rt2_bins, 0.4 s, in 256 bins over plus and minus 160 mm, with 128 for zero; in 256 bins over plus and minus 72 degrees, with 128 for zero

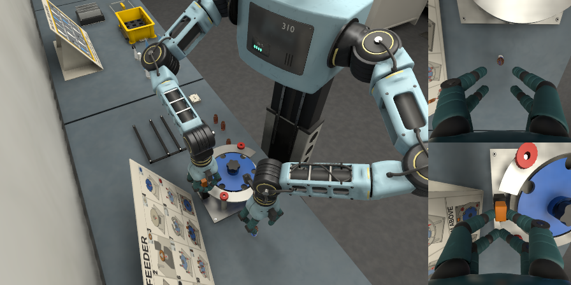R 407 5 954, -4 1 -100, -95 32 4, 12, tips 19 -12 130, 19 16 131, -19 5 128, -19 -6 128. L 390 209 964, 0 0 -100, -95 31 0, 40, tips 19 28 131, 19 -29 131, -19 -28 131, -19 28 131. Base. Camera 742 396 1753, -46 -47 -76, -70 71 -2

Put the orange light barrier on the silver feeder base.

0 128 128 124 128 128 128 255 128 128 128 128 128 128 128 128 128 128 128 128 128 128 128 128 128 128 163 128 128 128 128 128 128 128 128 128 128 128 128 128 128 128
